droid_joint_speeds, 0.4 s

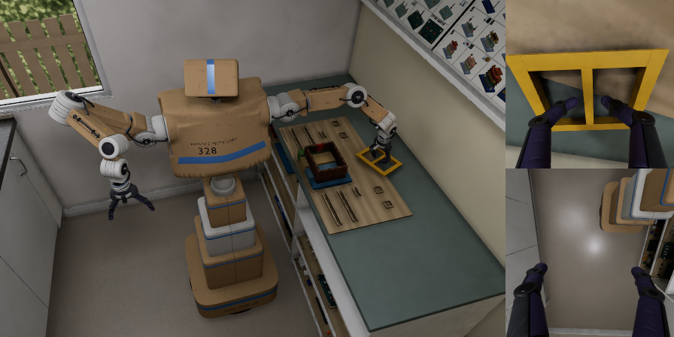R joints -8 133 17 136 -60 32 65, 255 -380 269, 0 0 -100, 0 100 0, 126, tips 0 -74 146, 0 74 147. L joints 7 96 -73 56 -33 28 95, 50 789 29, -9 12 -99, -92 -39 4, 34, tips 0 25 146, 0 -25 146. Torso joints 583. Base. Camera 1193 -177 1390, -66 18 -72, 27 96 -1

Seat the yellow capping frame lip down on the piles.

[0.00, 0.00, 0.00, 0.00, 0.00, 0.00, 0.00, 0.00, 0.000, 0.000, 0.000, 0.000, 0.000, 0.000, 0.00, -0.02, 0.02, -0.02, -0.01, -0.01, -0.01, 0.73, 0.000, 0.000, 0.000, 0.000, 0.000, 0.000, 0.000, 0.000, 0.000, 0.000]
